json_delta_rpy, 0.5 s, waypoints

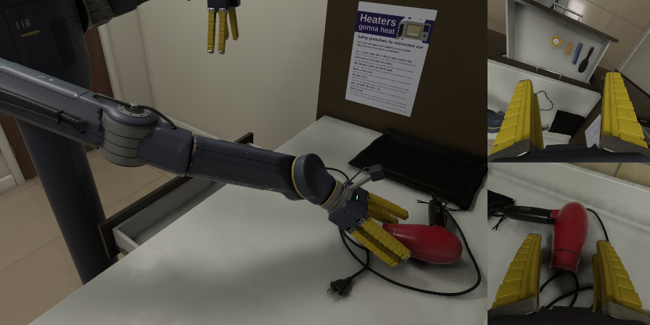R 982 -84 932, 88 5 -47, 5 -100 0, 90. L 454 270 1176, 0 0 -100, -11 99 0, 110. Camera 880 -696 1486, -30 77 -56, 94 35 -2

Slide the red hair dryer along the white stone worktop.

{"right": {"position": {"x": 0.3, "y": -0.1, "z": 0.2}, "rotation": {"roll": 0.0, "pitch": -0.4, "yaw": -0.1}, "grip": 0.45}, "left": {"position": {"x": -0.1, "y": 0.0, "z": -0.1}}}
